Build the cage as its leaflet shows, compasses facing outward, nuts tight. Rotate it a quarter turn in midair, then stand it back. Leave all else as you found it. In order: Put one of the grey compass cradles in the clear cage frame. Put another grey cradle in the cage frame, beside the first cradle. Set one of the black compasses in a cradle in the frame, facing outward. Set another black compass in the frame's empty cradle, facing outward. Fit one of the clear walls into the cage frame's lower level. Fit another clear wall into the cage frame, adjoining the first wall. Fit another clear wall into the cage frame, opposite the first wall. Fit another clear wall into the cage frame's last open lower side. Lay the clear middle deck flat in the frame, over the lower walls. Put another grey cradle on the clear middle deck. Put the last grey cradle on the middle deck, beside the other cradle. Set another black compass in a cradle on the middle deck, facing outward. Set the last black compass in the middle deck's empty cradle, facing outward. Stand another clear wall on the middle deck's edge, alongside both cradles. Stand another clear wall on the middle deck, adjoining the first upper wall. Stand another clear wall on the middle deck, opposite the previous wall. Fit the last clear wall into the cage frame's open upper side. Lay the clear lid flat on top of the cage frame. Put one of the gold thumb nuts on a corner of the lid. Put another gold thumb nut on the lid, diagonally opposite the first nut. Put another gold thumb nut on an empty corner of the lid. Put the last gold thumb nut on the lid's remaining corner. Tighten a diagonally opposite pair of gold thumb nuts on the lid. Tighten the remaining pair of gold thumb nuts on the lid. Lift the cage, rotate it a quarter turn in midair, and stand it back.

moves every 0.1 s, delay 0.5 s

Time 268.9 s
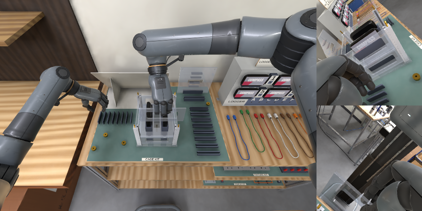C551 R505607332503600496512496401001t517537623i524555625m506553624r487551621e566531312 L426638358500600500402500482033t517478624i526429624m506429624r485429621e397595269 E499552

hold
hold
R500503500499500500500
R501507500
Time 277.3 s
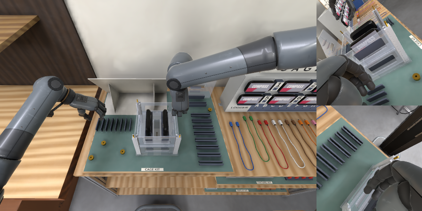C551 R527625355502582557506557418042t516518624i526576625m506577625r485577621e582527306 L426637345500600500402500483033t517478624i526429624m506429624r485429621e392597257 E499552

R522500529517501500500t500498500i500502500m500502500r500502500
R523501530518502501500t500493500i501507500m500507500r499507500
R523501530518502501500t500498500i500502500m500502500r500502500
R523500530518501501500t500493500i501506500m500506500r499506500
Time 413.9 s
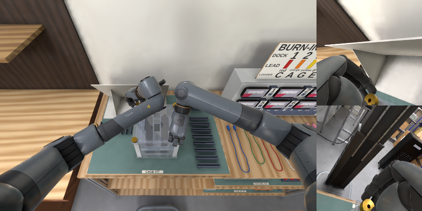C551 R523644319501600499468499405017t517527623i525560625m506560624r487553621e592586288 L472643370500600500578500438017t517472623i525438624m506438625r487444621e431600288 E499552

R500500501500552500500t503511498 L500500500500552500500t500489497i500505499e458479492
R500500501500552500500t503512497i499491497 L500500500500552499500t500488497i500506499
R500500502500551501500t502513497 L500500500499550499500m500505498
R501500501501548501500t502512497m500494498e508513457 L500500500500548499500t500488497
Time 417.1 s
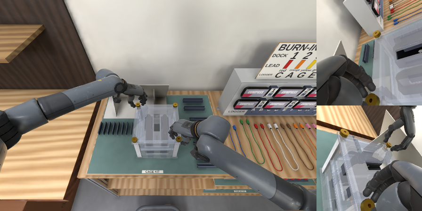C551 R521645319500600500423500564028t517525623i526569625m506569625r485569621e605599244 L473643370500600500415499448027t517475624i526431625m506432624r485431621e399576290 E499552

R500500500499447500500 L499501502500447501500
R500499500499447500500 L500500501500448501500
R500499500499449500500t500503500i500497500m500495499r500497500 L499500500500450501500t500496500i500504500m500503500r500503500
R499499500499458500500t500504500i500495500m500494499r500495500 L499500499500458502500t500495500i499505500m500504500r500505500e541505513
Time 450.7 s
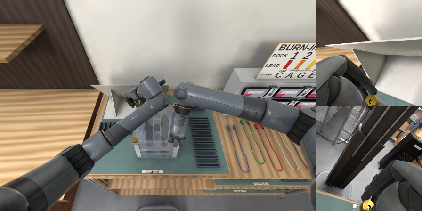C551 R523645319501600499468499405015t517529623i525559624m506562625r487555621e594575293 L472644370500600500579500438017t517472623i525440625m506437625r487443621e438606283 E499552

Rt501515496i499492498 Lt502487497i499508498m500504499
R499499500500509500500t501523493i499488496m500492497 L499501499500509500500t502480493i499512495m500506497
R498499499500522500500t502527490i499486494m500491496 L499501499500522500500t503475491i499515494m500508497
R498500499500535500500i499485494m500490496r500499500 L498501499500535500500e463500490
R498500499500547500500 L498501500500547500500t503475491i499515494m500509497r500501500
R498499500500553500500 L498501500500553500500
R498500501500554500500 L498501499500554500500m500508497
R499500501500553500500 L498501500500553499500e457478499
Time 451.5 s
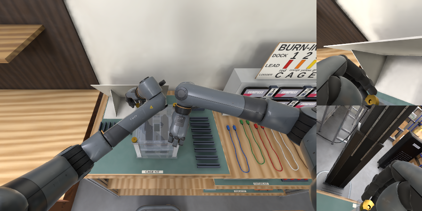C551 R523645319501600499463499407015t517529624i525559625m506562625r487554621e595576292 L472644370500600500575500434016t517471623i525440625m506437624r487444621e436606282 E499552

R500500502501551500500 L498501500499550499500
R500500502501550500500 L498501500500549499500
R500500501501548501500t505525491m500488495 L498501501500548499500
R499500501500547501500 L498501501499548500500
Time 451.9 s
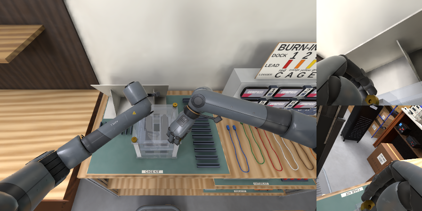C551 R522645319501600498414500449014t516530623i525558624m506562625r487554621e606575281 L472644371499600500521500402015t517471623i525441624m506438624r487445621e419604278 E499552

R500500501500547500500 L498501502499547500500
R501500501501549499500 L498501502500547500500
R501500501501552499500 L498501502500550500500
R502500501500553499500 L498500502500552499500
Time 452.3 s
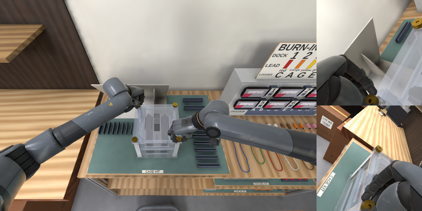C551 R522645319501600498403501524014t516530623i525559624m506563625r487553621e616575266 L473643370499600500447500415015t517470623i525441624m506438624r487445621e404594280 E499552

R502500501500545499500t507524491m500485494 L499500502499545499500
R503500500500536498500t507520494i499488496m500487495 L500500501499535500500t500481494i499514496m500507498
R503499500500521498500t504508499i500496499m500495499 L501500501500520501500t498493498i500506498m500503499
R504499499499509498500t502500500i500501500m500501500 L501500500500508501500t498501500i500501500m500499500
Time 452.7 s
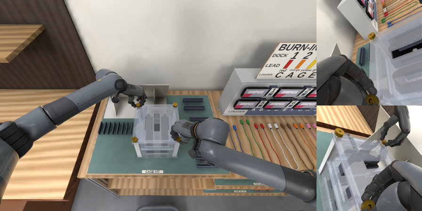C551 R521645319498600499442500581014t515531623i525559625m506564626r487553621e610593250 L473643370499600501405500470014t518470623i525440624m506438624r487445621e404582290 E499552

R505500499t500499500i500503500r500502500 Lt497502500i500500499r500498500
R505501500500499499500t499497500i500503500m500501499r500503500 L501500501500499501500t497503500i500499500m500498500r500497500
R505501500500488499500t499497500i500503500m500501499r500503500 L501500501500488501500t498503500i500499500m500498500r500497500
R504501499500476499500t500495500i501506500m500504499r499506500 L502500500500475500500t499505500i500495500m500495500r499494500
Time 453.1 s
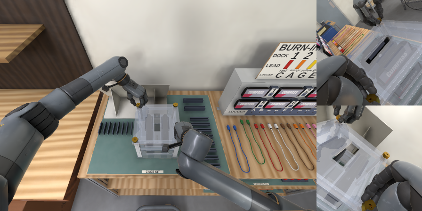C551 R521645319498600501504499600014t512531623i524558624m506565626r487553621e593610241 L473643370501600500406501534014t521469623i525439625m506438624r487445621e420578301 E499552

R503500499500462499500t502495500i501509500m500503499r499509500 L501500500501462500500t499504500i501494499m500497500r499491500
R502500499500452499500t503504500i500501500m500495499r500498500e546457520 L501500500501453500500t498498500i500504499m500503500r500502500
R501500499500455499500t503507500i500501500 L501499500501455499500t499494501i499506500m500505500r500504500
R501500500500464500500m500494500 L501499500501465499500i500505500m500505500
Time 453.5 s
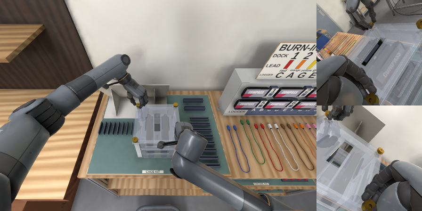C551 R521644319498600501510499599018t514529623i525560625m506567626r487555621e591611241 L473643370501600500408500540019t519471623i525437625m506436625r487444621e422577303 E499552

R500500501499479500500t501505500m500499500r500495500 L501499500500481499500t501500500i500503500m500505500r500505500
Rt500508498i500495499m500498499r500504500 L501500500500493499500t501500499i500500499m500505500
Rt501518494i499489497m500495497 Lt501492498i500503499m500501499r500501500
Rt502526490i499485496m500493497 Lt501480495i499508498m500502498
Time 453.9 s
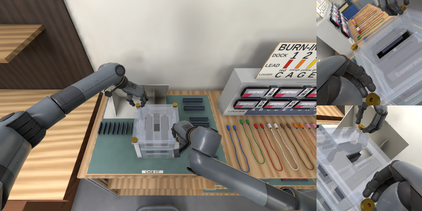C551 R521645319499600500459500591026t515525623i525567625m506569625r486562621e605599245 L472643370499600500401499488025t517475623i525433625m506433625r486437621e408581294 E499552

R500500501500501500500t501524491i499489496m500492497 L500500500500502500500t501478495i499509498m500503498
R500500501500510500500i499489496m500491497r500499500 L500501500500510500500t502480494i499509497m500505498
R500500502500522500500t501523491 L500501501500522500500t502479493i499512496m500507497
R500500502500534500500i499490497 L500501500500535501500t502477492i499513495
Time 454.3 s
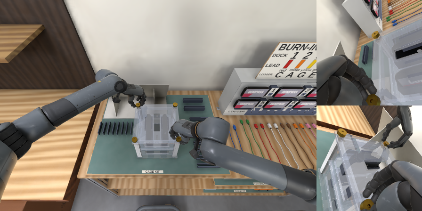C551 R521644319500600499431500573019t517530624i525566624m506565625r487555621e613589252 L473643370500600500410500456019t517474624i525438625m506439625r487444621e402583288 E499552

R501500503501543499500t504523491i499491497m500490496 L500501500500544501500t501475491i499515494m500508497
R502500503501541499500t506521493i499493498 L501500500499541500500t500474491i499517494
R503500502500532499500t508522492m500488496 L501500500499532500500t499475491
R504500502500518499500t509523491m500487495 L501500499499518500500
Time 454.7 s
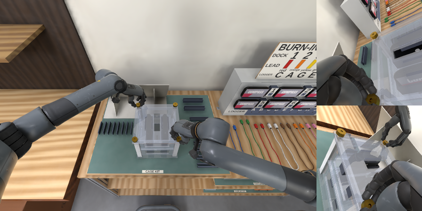C551 R521645319499600499436500577014t517533623i525561623m506565625r486560621e612591250 L473643370500600501408501461016t517470624i525438625m506437625r487444621e403583289 E499552

R504500501500507499500t510524491 L502500499500507500500
L502500498500502501500t498476491i498519493
hold
hold
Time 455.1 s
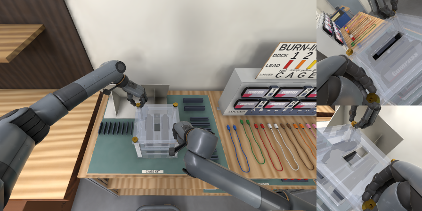C551 R521644319498600500486500599014t512533623i525559623m506567625r486559621e598607242 L473643370501600501401500516015t520469624i525437625m506439624r487444621e414579298 E499552

Rt512524491 L501500498
Lt497480493i499515495m500505498
Lt499492498i500506498m500502499
Lt500501500i500499500m500499500
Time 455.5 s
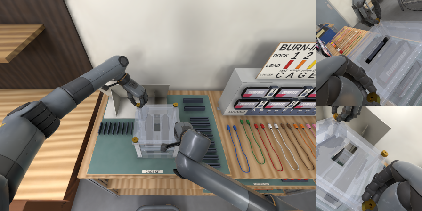C551 R521644319499600500502500600014t511533623i525559623m506567625r486559621e593610240 L473643370501600501405501532014t519468624i525436625m506439624r487444621e419578301 E499552

Lt500501500i500499500r500498500
Ri499493498m500485495r500499500 L501501499500499501500t500501500i500499500m500498500r500497500
Rt501520492m500485494 L501501499500490501500t500502500i500498500m500497500r500497500
L501500499500479500500t500505500i500495500m500494500r499494500e478504487
L501500500500466500500t498505500m500493500r499490500
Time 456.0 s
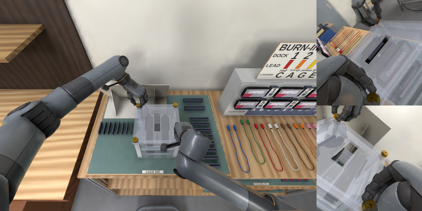C551 R521644319499600500502500600013t515533623i525559623m506567625r486559621e593610240 L473643370501600501405501532015t519469624i525436625m506439624r487444621e419578301 E499552

L501500500501457500500t498503500i500499500m500496500
Rt500521492m500484494r500499500 L502500500501454500500m500499500
L503499500501454500500t499499499i500501499
L504498500501454499500
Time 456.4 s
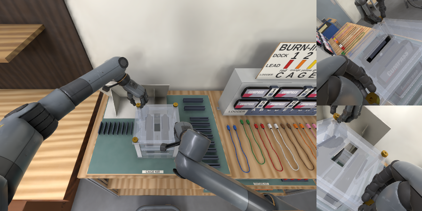C551 R521644319499600500502500600009t521536622i524558623m506566625r486558621e593610241 L473643370500600500402500522021t519472624i525433625m506436624r486440621e418578300 E499552

L504498500501454499500t499500500
Rt499520492 L504499501501454500500
L504499501501454500500m500501500r500501500
L503499501502458500500t500495500i500504500m500505500r500505500
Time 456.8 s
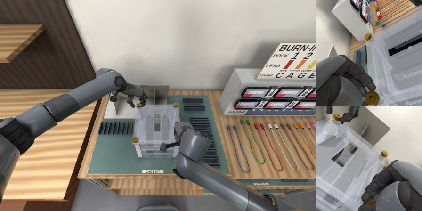C551 R521644319499600500502500600009t520536622i524557623m506567625r487557621e593610241 L472644370499600500408499461028t518476624i525431625m506431624r485431621e405581291 E499552

L502499501502466500500
L502499501501480501500t500495500i500504500m500505500r500505500
Rt498520492 L502499501501492501500t501500500i500504500m500505500r500505500
Lt501500500i500504500m500505500r500505500
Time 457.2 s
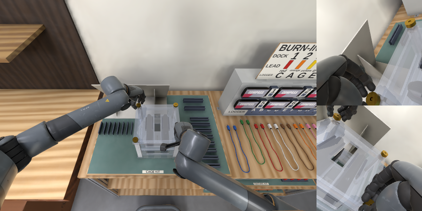C551 R521644319499600500502500600010t520536623i524557623m506567626r487557621e593610241 L473644370500600499453499412028t517476624i526431624m506431624r485431621e402589282 E499552

Li500504500m500505500r500505500
Li500499500m500505500r500505500
Lm500503500r500505500
L503500500t501489498i500505499m500501499r500503500
